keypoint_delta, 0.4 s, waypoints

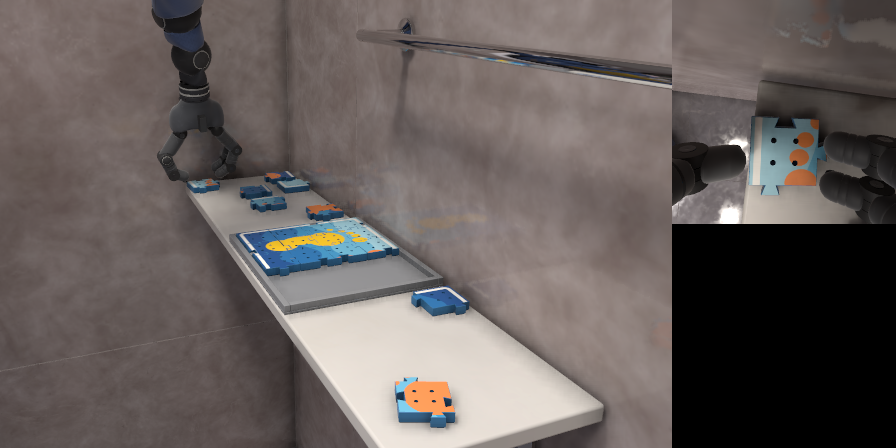R -289 373 1390, -3 97 22, 90 -7 44, 52, tips 0 -38 162, 15 37 163, -15 37 163. Base. Camera 403, 0 33 94, 100 0 0

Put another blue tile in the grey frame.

R500516500496500499504499503t500500500i500500500m500500500 B500500500
